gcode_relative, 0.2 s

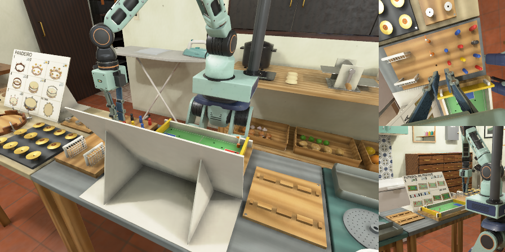R 451 -246 933, 0 0 -100, -100 1 0, 19. Base. Camera 960 274 1296, -79 -36 -50, -42 91 1

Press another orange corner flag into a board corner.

G91 G1 X10.5 Y-34.8 Z-5.3
